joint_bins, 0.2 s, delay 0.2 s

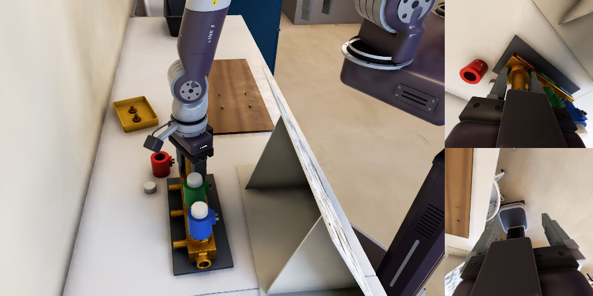R joints -6 23 25 95 0 37 6, 453 -145 217, 0 0 -100, 0 -100 0, 94. L joints 64 38 41 86 0 16 -158, 223 522 58, 0 0 -100, -100 6 0, 44. Torso joints 786. Base. Camera -235 828 571, 59 -51 -63, -64 -77 2

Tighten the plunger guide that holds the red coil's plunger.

128 128 128 128 128 128 128 255 128 128 128 128 128 128 127 92 128 128 128 128
